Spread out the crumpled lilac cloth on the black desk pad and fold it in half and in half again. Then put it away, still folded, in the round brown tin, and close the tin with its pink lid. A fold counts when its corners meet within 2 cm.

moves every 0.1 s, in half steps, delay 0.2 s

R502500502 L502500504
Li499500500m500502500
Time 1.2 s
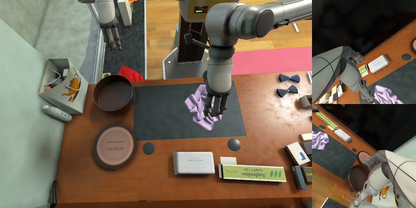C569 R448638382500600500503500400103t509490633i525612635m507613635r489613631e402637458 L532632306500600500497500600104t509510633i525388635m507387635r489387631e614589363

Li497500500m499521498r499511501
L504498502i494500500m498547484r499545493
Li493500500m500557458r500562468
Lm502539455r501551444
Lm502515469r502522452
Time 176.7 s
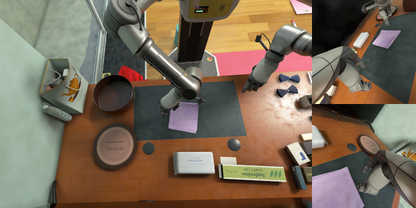C569 R503698315500600500408500460019t514526634i517576635m507547580r489543571e467599363 L591679339500600500555500584032t513482634i516417636m506453580r489457572e688635388

R514512500500536500500
R514514502500536500500
R512514502500536500500
R512512500500534500500
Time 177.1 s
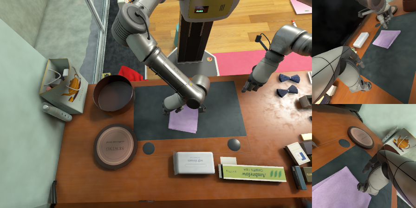C569 R505701314500600500401500484019t514526634i517576635m507547580r489543571e471604360 L591679339500600500555500584032t513482634i516417636m506453580r489457572e688635388

R512510500500530500500
R508506500500522500500
R506504502500514500500
hold
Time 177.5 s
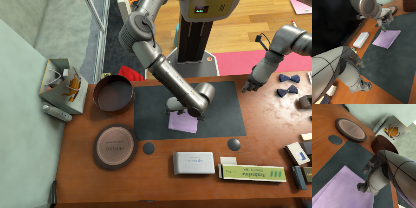C569 R507703314500600500400500508019t514526634i517576635m507547580r489543571e476609357 L591679339500600500555500584032t513482634i516417636m506453580r489457572e688635388

hold
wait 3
L504502500
hold
hold
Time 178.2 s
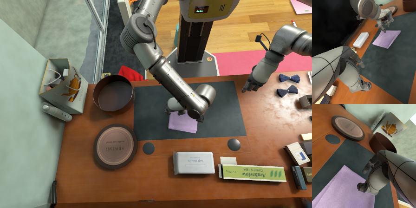C569 R508704314500600500401500512019t514526634i517576635m507547580r489543571e477610356 L591679339500600500555500584032t513482634i516417636m506453580r489457572e688636388

hold
R502508502
R504518504
R506530506
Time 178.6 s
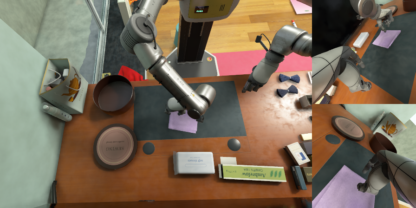C569 R508704314500600500401500512019t514526634i517576635m507547580r489543571e477610356 L592679338500600500555500584032t513482634i516417636m506453580r489457572e688636388

R506534504
R504528504
R502518504
R502508502
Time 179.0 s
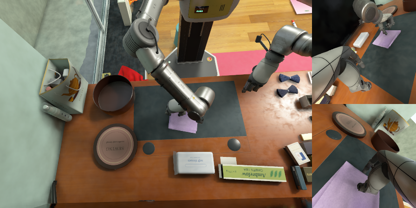C569 R508711315500600500401500512019t514526634i517576635m507547580r489543571e478615355 L592679338500600500555500584032t513482634i516417636m506453580r489457572e688636388

R502502502
hold
Rt500499500
R502500502
R502502502
R502504502
R502506502t500499501
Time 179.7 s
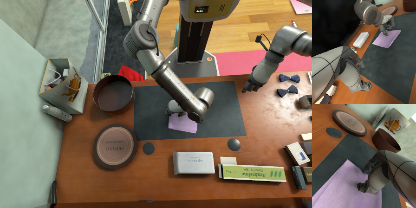C569 R508712315500600500401500512019t514526634i517576635m507547580r489543571e478616355 L591679338500600500555500584032t513482634i516417636m506453580r489457572e688636388

Rt500500501
R502504502t501504500i500496500
R502506502t501505500
hold
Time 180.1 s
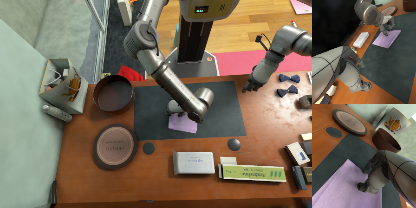C569 R508713315501600500401501512018t515527634i517576635m507547580r489543571e478616355 L592679338500600500555500584032t513482634i516417636m506453580r489457572e688636388

R500506502t501504500i500496500
Rt501505500
Rt501505500i500496500
Rt501506500i500496500
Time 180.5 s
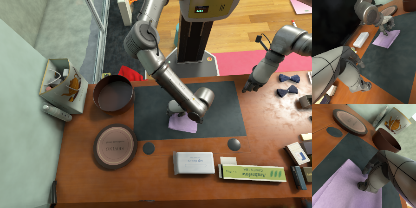C569 R509713315501600500401501512013t515529635i517571635m507547580r489543571e478616355 L592679338500600500555500584032t513482634i516417636m506453580r489457572e688636388

Rt500501499i500495500
Ri500495500
Ri500495500
Ri501495500
